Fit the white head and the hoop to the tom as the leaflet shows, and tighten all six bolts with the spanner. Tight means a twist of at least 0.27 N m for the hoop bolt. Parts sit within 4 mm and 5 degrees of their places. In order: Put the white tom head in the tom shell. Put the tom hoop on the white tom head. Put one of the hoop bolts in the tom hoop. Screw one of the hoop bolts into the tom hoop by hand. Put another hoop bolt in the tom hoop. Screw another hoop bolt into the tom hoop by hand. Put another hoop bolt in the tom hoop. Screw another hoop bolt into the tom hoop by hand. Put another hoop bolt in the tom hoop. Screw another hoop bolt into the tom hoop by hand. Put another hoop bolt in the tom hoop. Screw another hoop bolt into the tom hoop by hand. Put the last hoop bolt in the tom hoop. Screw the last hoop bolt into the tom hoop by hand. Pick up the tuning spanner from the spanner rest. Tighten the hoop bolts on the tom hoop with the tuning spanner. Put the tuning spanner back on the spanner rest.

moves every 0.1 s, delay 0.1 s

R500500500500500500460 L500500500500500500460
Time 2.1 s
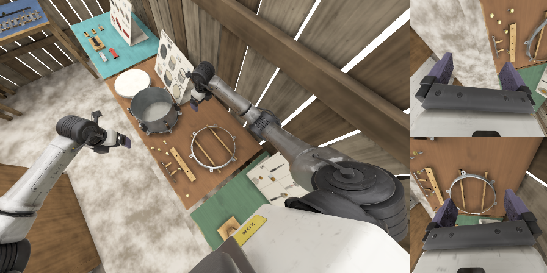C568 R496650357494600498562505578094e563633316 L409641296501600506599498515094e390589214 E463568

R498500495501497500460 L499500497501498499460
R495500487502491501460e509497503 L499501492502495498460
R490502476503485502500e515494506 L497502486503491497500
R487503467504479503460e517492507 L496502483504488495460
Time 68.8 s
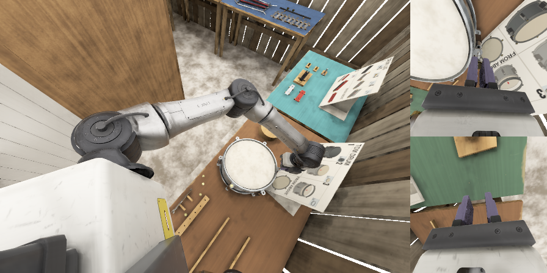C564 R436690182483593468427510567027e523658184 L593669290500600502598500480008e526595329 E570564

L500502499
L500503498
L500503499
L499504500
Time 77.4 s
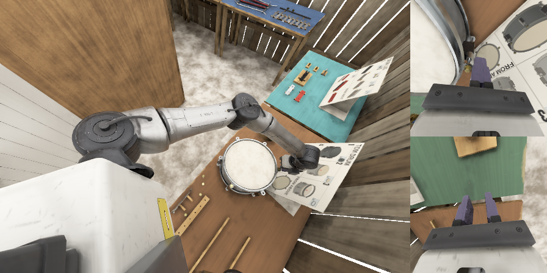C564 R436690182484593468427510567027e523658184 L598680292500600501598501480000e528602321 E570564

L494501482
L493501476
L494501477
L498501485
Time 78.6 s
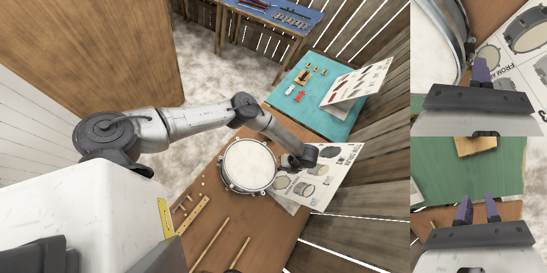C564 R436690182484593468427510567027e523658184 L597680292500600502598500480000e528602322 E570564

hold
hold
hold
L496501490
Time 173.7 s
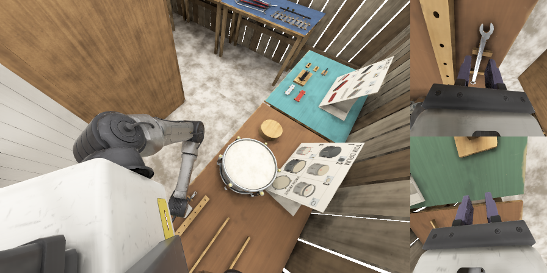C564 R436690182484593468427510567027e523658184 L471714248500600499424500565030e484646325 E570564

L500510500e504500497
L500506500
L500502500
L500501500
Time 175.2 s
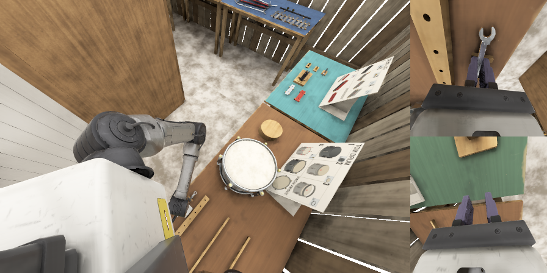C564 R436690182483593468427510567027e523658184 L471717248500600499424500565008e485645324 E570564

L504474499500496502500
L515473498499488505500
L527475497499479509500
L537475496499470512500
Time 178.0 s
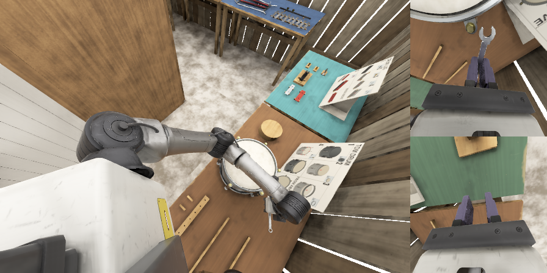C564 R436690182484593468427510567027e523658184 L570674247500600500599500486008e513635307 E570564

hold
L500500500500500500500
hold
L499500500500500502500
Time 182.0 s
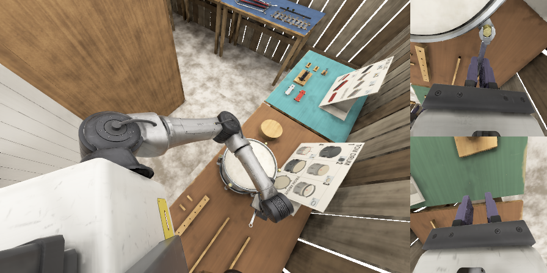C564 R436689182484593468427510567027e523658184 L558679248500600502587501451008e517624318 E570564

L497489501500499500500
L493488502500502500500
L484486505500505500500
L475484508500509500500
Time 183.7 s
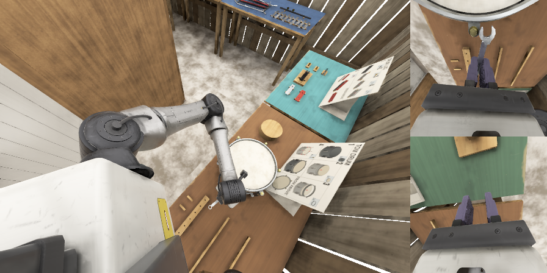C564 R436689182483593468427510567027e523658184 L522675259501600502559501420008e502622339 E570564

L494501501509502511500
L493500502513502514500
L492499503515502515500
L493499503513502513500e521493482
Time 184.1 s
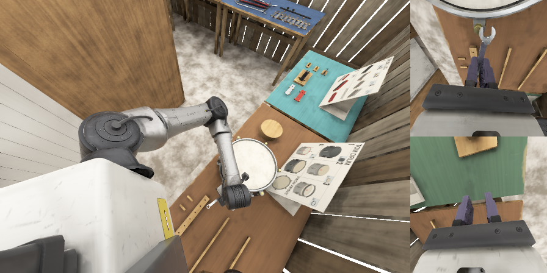C564 R436689182484593468427510567027e523658184 L519675260488598513556518419008e507622334 E570564

L495500502509502510500e521487487
L498501501506501507500e516488491
L499503500503500504500e511492493
L500504500502500502500e508493496
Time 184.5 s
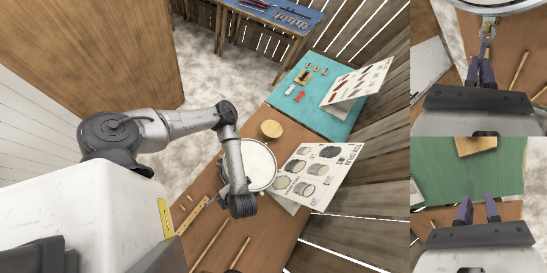C564 R436689182484593468427510567027e523658184 L517675261473592528550538422008e515618328 E570564

L500504500e506494498
L499502501
L497501503499500499500
L497501503494500494500
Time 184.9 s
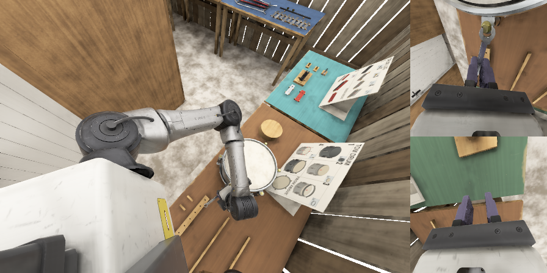C564 R436689182484593468427510567027e523658184 L517677261472591530549540423008e518616327 E570564

L498502501490500489500
L498503501488500487500
L499504501488499486500e476506522
L499504501488499486500e474507521
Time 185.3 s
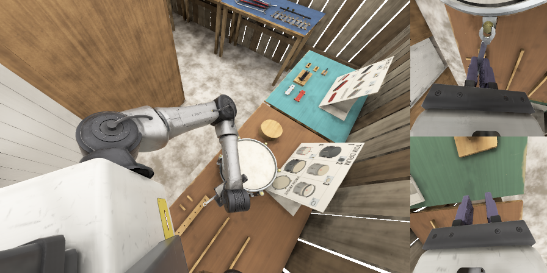C564 R436690182483593468427510567027e523658184 L516678262485597518553523419008e512616334 E570564

L500504501489500488500
L501503501493500493500
L501502501497500497500
L499501503499506499500
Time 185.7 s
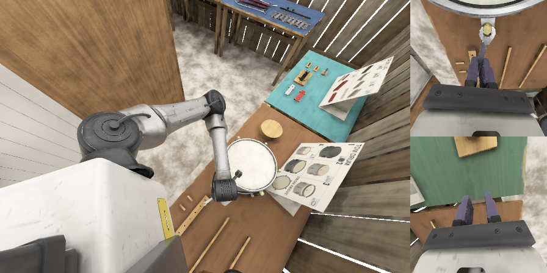C564 R436690182483593468427510567027e523658184 L516679262502600503555501417008e504618341 E570564

L497500506500512500500
L497500507500515500500
L497500508500516500500
L497500508501516500500
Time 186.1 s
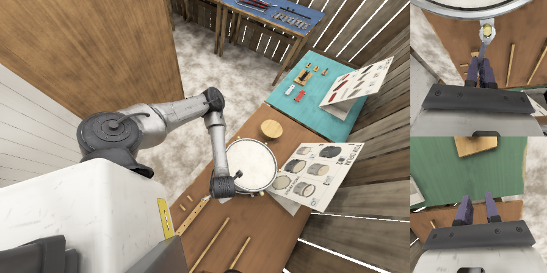C564 R436690182483593468427510567027e523658184 L515680264503600502542500409008e503616343 E570564

L498500508501516500500
L498500508500516500500e503487506
L499499508500516500500
L500499505501510500500
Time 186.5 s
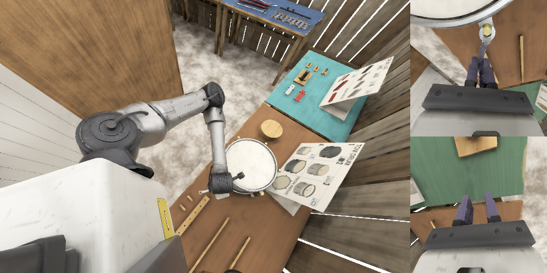C564 R436690182483593468427510567027e524658184 L514680267503600501520500402008e503611346 E570564

hold
hold
L501499498500497500500
L501498495500492500500
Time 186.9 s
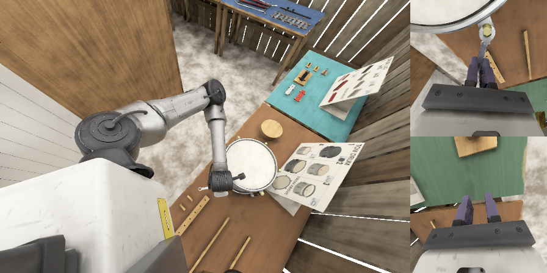C564 R436689182483593468427510567027e523658184 L514679268503600501512501401008e503610346 E570564

L501494496500493500500
L501491498
L504490504500501500500
L508491510500503500500
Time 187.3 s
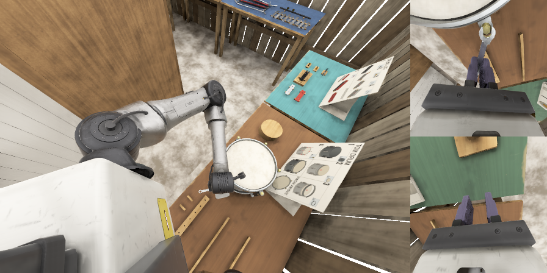C564 R436689182483593468427510567027e523658184 L514677267503600501520501402008e504610346 E570564

L514491518500507500500
L519490526500510500500
L522489534500513500500e491469520
L521489540500516501500e487467521
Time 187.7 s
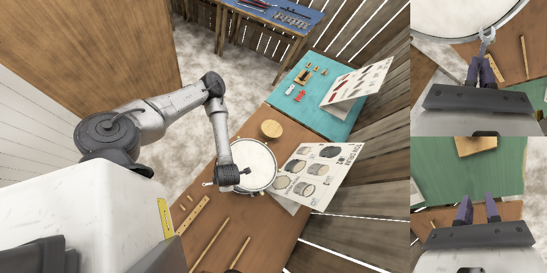C564 R436689182484593468427510567027e523658184 L520673275503600501511501401008e502603351 E570564

L509493544500519501500e476471524
L492498546500521501500e466477525
L475504541500520500500e460484523
L466508533500517500500
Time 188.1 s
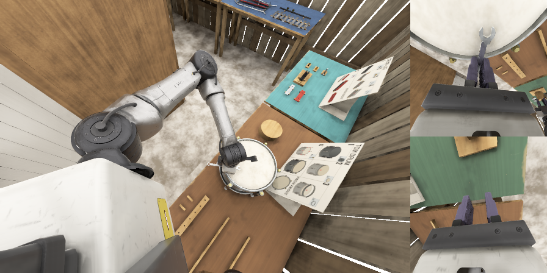C564 R436690182484593468427510567027e523658184 L523670293502600500483501401008e492591361 E570564

L465509526500514500500
L469509521501512501500
L477506515501508501500
L485504509500505500500
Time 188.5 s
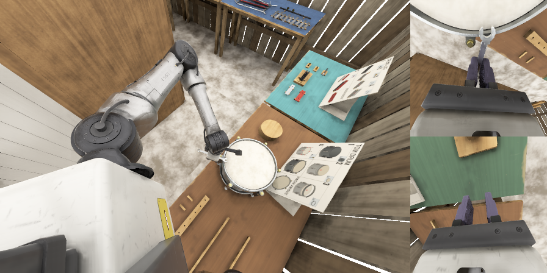C564 R436690182483593468427510567027e524658184 L509674306502600500462501408008e475588368 E570564

L493502504500503500500
L498501501
hold
hold
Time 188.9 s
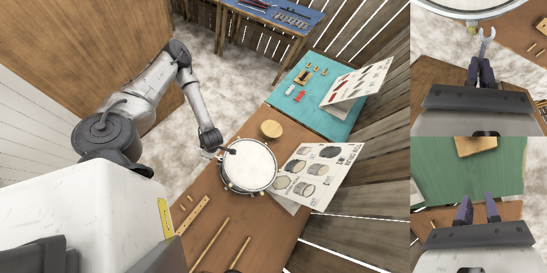C564 R436690182483593468427510567027e524658184 L505675308502600500457501410008e470588369 E570564

L501500498503492501500
L502500495506484502500
L502500492508478503500
L502499491509475503500
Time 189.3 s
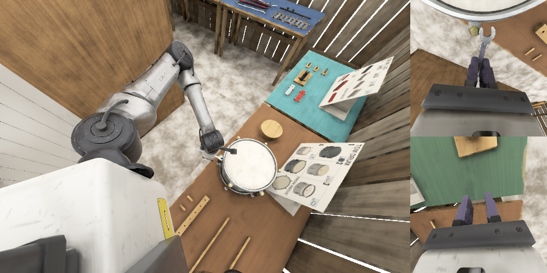C564 R436690182484593468427510567027e523658184 L505675307500600505468504405008e473589368 E570564

L502500491510473503500
L502500490510473503500
L502500490510473503500
L502500490509473503500e521512488
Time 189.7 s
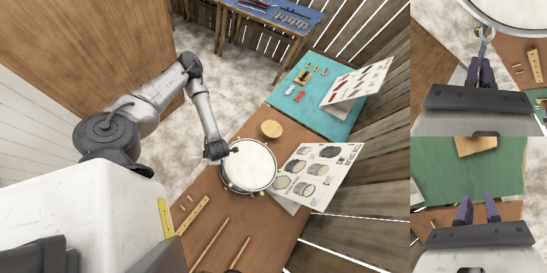C564 R436690182484593468427510567027e523658184 L506675303491598517506518402008e482596364 E570564

L502500490509474503500
L501500491509475504500
L500500492508479503500
L501501494506485502500
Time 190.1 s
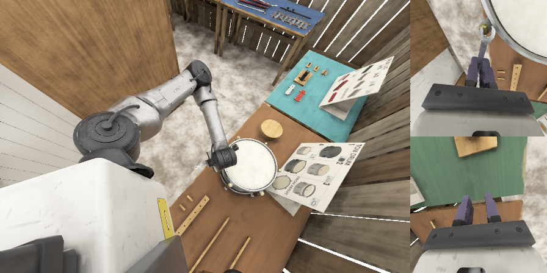C564 R436689182483593468427510567027e523658184 L507674298478594524542532415008e490601359 E570564

L501502497504492503500
L500503499503498503500
L500504500
L500504501
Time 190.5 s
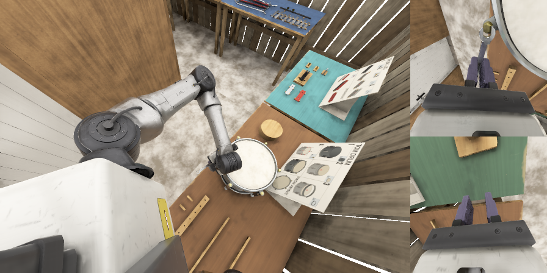C564 R436689182484593468427510567027e523658184 L507675297471592528552539424008e493604356 E570564

L499503502
L498501503499500499500
L497501502495500494500
L498502502490500489500
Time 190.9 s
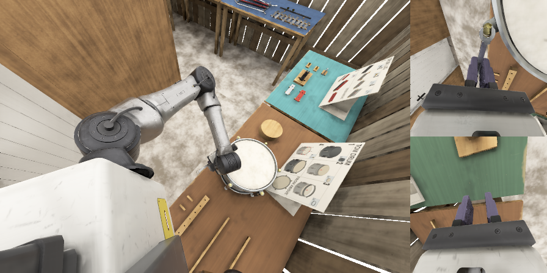C564 R436689182483593468427510567027e523658184 L507677298471592528552539424008e492604356 E570564

L498503502488500487500
L499503501489499486500e470493515
L499504501489498486500
L499504501489499487500
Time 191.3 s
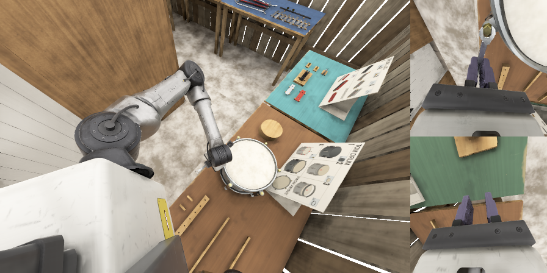C564 R436689182483593468427510567027e523658184 L507678298490599512556516419008e481602362 E570564

L500503500493500492500
L500502501497500498500
L499501503500506500500
L497500506500513500500
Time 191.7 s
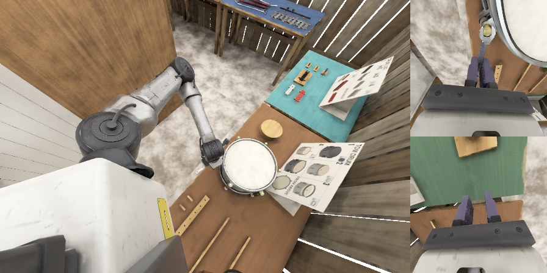C564 R436690182484593468427510567027e524658184 L507679298502600502558500418008e472601365 E570564

L496499507500515500500
L496499508500515500500
L497500508500516500500e497491504
L497500509501516500500e498491503
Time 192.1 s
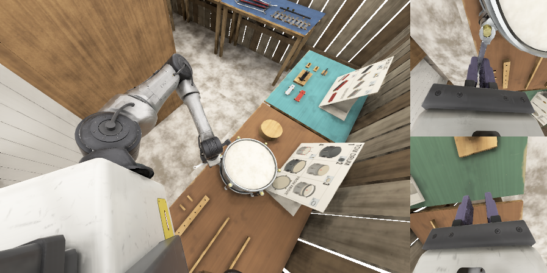C564 R436690182484593468427510567027e523658184 L505679301502600501540500408008e470599367 E570564

L497500508501516500500e497492503
L498500508501515500500
L499499506500510500500
hold
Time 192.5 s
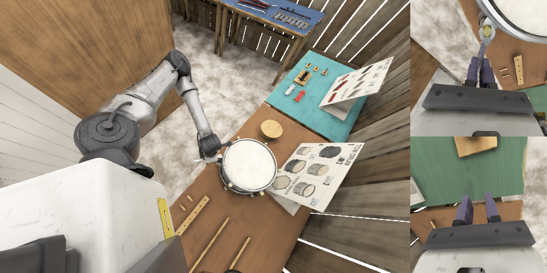C564 R436690182483593468427510567027e523658184 L504680304502600501518500402008e469595368 E570564

hold
L500500501501501500500
hold
hold
L500499498500495500500
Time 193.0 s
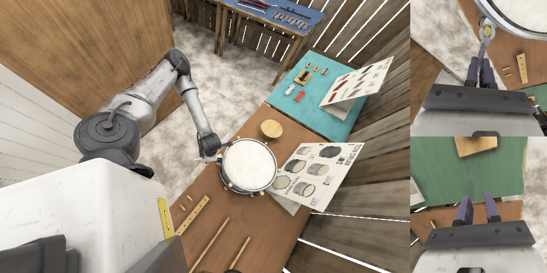C564 R436690182483593468427510567027e523658184 L504679304502600501515500401008e468595368 E570564

L500498496500491500500
L500494497501493500500
L501490500
L504488505500501500500
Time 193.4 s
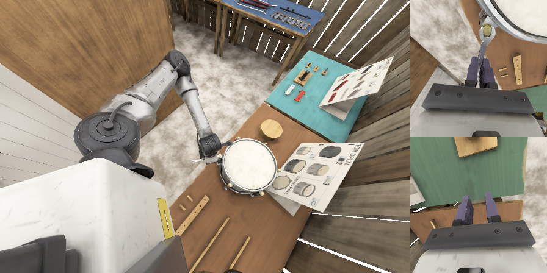C564 R436690182484593468427510567027e523658184 L504678303502600501523501403008e469596368 E570564

L508488509499506500500
L514485517500513500500
L520483525500518500500
L527484533500523501500e498476505
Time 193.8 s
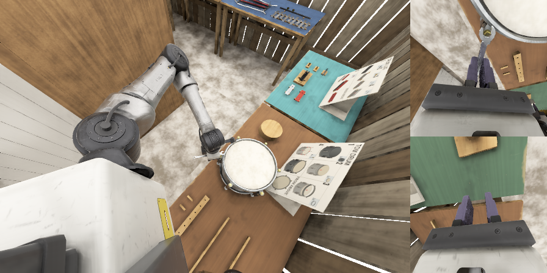C564 R436690182483593468427510567027e523658184 L508673307502600501513501401008e467591369 E570564

L532489538500527501500e502479503
L534498539500529500500e505486501
L531507538500528500500e509492499
L528512533501525500500
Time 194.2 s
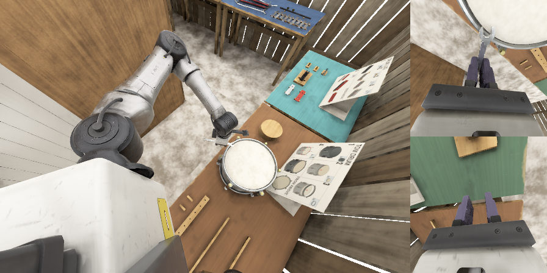C564 R436689182484593468427510567027e523658184 L520668323501600500475500403008e467582371 E570564

L523514528501520500500
L516512519500515500500
L509508513500510499500
L504504506
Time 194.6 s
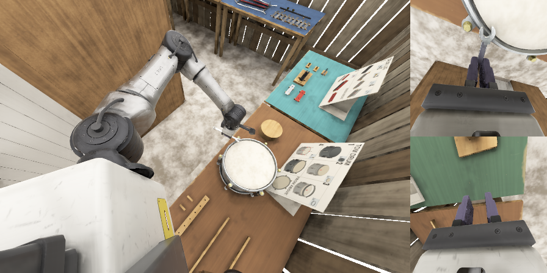C564 R436690182484593468427510567027e523658184 L530674335501600500447500415008e472582370 E570564

L501502502500501500500
hold
hold
hold
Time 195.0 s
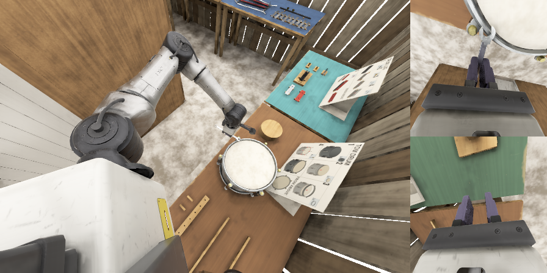C564 R436690182483593468427510567027e523658184 L531675337502600500444501417008e472583370 E570564

hold
L500500502506500498500
L500500505513499495500
L500500507518498493500
L500500507520498493500
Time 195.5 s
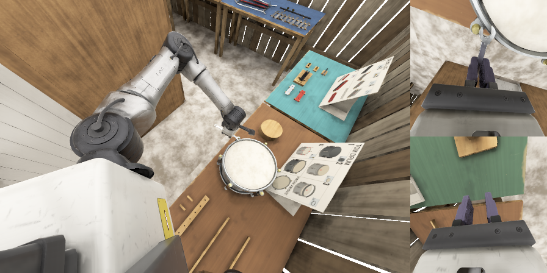C564 R436690182483593468427510567027e523658184 L531675339506599512445514418008e473583370 E570564

L501499505517498493500
L501499504512499495500
L500501503508499497500
L499504501505500498500
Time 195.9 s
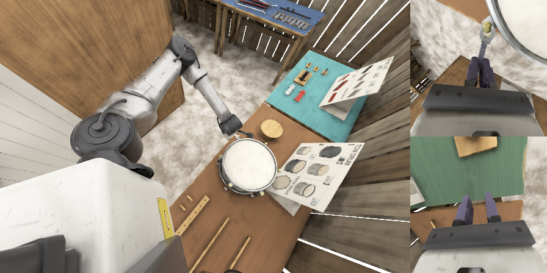C564 R436690182483593468427510567027e523658184 L532675341514593534449536422008e475585369 E570564

L499505500503500499500e506501498
L500504500
L502501502
L501501503499500501500
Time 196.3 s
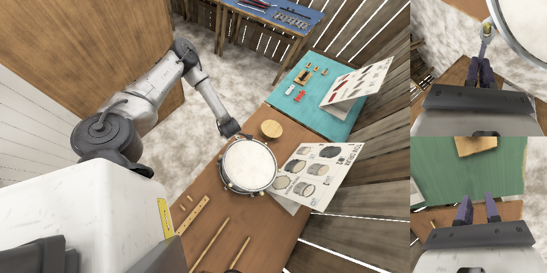C564 R436690182484593468427510567027e523658184 L532677341515591538450540424008e477586368 E570564

L501501503493500503500
L500502502486500505500
L500503502482500506500
L500503502482500506500
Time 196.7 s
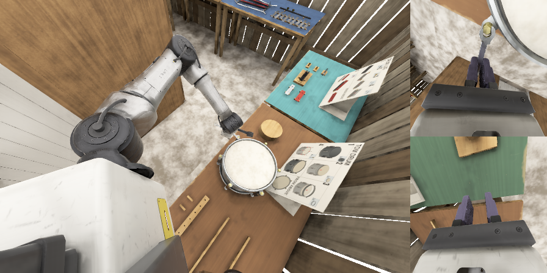C564 R436690182483593468427510567027e523658184 L532678342510596525447526419008e475585369 E570564

L501504501483499505500
L501504501484499505500
L501502500490499503500
L501501500497500501500
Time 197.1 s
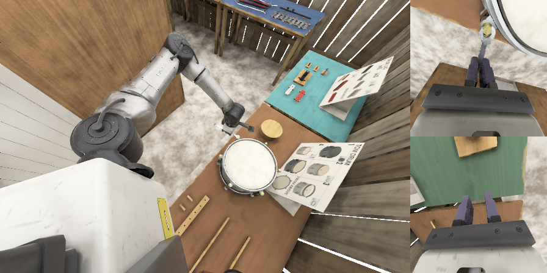C564 R436690182483593468427510567027e523658184 L532679342502600500446501416008e472584370 E570564

L503501502500506500500
L505500505500513500500
L505500507500516500500
L506499507500516499500e506496499
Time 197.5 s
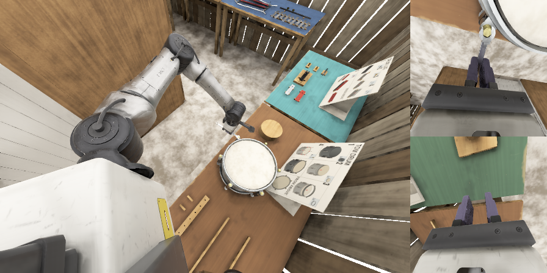C564 R436690182483593468427510567027e523658184 L533679343502600498436500423008e473584369 E570564

L506499506500516499500
L506499506501516500500
L507499505500516500500
L507500505500515499500
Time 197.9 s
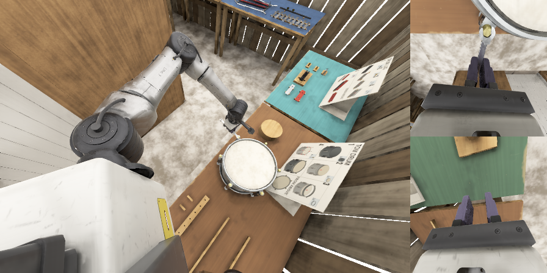C564 R436689182483593468427510567027e523658184 L536679346501600498420500440008e475582369 E570564

L505499503500510499500
hold
L501499501
hold
hold
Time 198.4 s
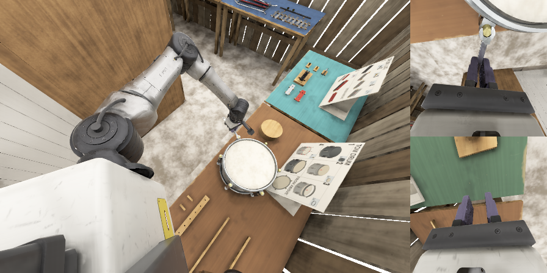C564 R436689182483593468427510567027e523658184 L537679347501600498414500449008e476583369 E570564

L499499499500496500500
L497498498500492500500
L497495498500493499500
L499491499500496499500
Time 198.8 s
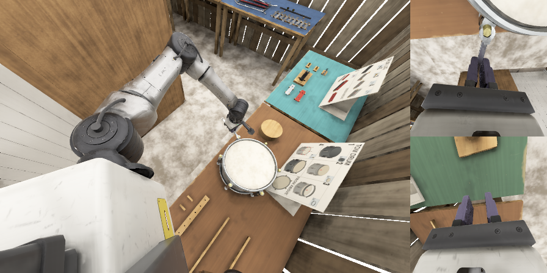C564 R436689182483593468427510567027e523658184 L536679346502600498418500443008e476583369 E570564

L504489499500500500500
L509489498500503501500
L517487495500506501500
L526484493500509500500
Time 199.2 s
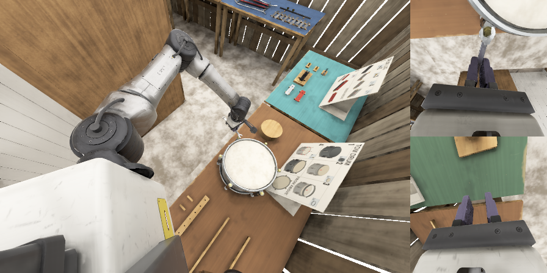C564 R436689182483593468427510567027e523658184 L539674346502600498417500444008e475581369 E570564

L536483491501513500500
L542487489501515500500e537496486
L546497488501516500500e543500481
L546506488500516500500
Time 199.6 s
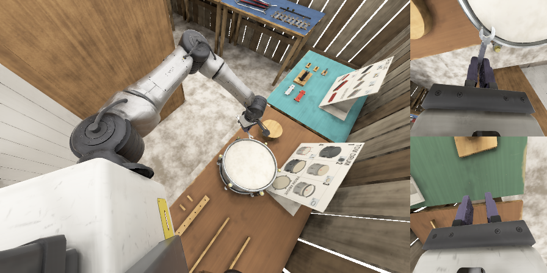C564 R436690182484593468427510567027e523658184 L555668342501600499408500462008e487579365 E570564

L540512489500514500500
L533514491501512500500
L523512495501509500500
L515508496500505499500
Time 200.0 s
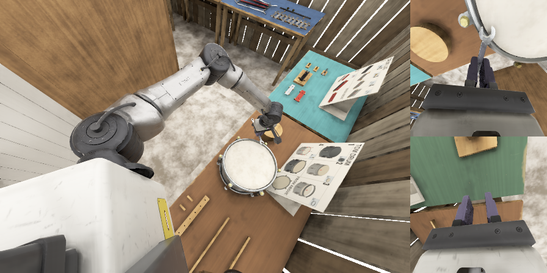C564 R436690182484593468427510567027e523658184 L571673337500600499402500481008e503584356 E570564

L507504499500502499500
hold
hold
L500500500
L501500500500500499500
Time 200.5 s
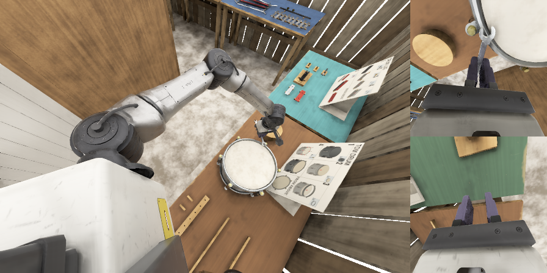C564 R436690182483593468427510567027e523658184 L574675337501600499401501484008e507586353 E570564

L503500502502500494500
L504501505505500488500
L506501506507501483500
L507500506507501480500
